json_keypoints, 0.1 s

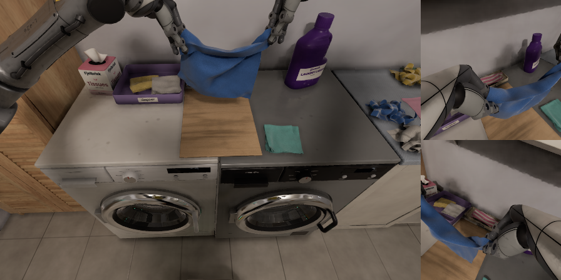R 643 -148 344, -4 29 -96, 99 12 -1, 0, tips 17 44 135, 26 54 136, 7 53 135, -11 51 131. L 642 65 320, -6 -44 -90, -99 14 0, 0, tips 17 -45 135, 24 -56 136, 7 -51 136, -11 -52 131. Base. Head 0 49. Camera 134 -1 549, 66 0 -75, 0 -100 0
{"right": {"points": [648.3, -183.0, 458.3, 633.5, -149.2, 343.7, 653.3, -146.9, 343.5], "thumb": [17.3, 43.9, 135.1], "index": [25.8, 53.9, 135.6], "middle": [6.8, 53.2, 134.8], "ring": [-11.1, 50.9, 130.8]}, "left": {"points": [649.8, 118.0, 427.1, 632.5, 66.6, 319.6, 652.3, 63.8, 319.6], "thumb": [17.5, -44.5, 134.8], "index": [23.5, -56.1, 136.2], "middle": [6.5, -50.9, 135.6], "ring": [-11.2, -51.5, 131.4]}, "base": [0.0, 0.0, 0.000], "head": [0.000, 0.851]}

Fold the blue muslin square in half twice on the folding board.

{"right": {"points": [650.5, -190.2, 441.6, 632.7, -151.7, 328.9, 652.3, -147.9, 328.9], "thumb": [20.4, 67.2, 125.2], "index": [21.7, 39.9, 130.3], "middle": [5.9, 47.6, 131.8]}, "left": {"points": [649.1, 108.6, 440.4, 633.2, 68.9, 327.8, 653.0, 65.9, 327.9], "thumb": [19.8, -66.9, 125.5], "index": [21.2, -39.9, 130.0], "middle": [5.9, -45.0, 132.5], "ring": [-11.2, -52.1, 131.4]}, "base": [0.1, 0.0, 0.000]}
